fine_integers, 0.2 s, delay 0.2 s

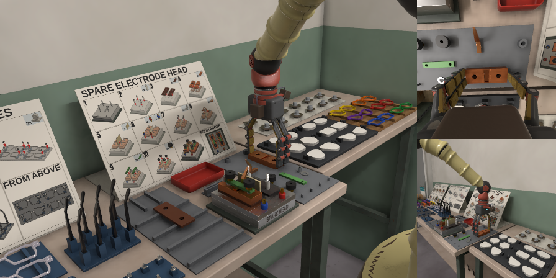R 779 -37 844, -1 -1 -100, 90 43 -1, 105. Base. Camera -192 401 1342, 89 -25 -38, -29 -96 -5
77872,-3660,84443,-16758,-26515,145,10517,0,0,0

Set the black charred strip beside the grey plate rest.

77877,-3656,84689,-16779,-26524,133,11851,2,-1,2
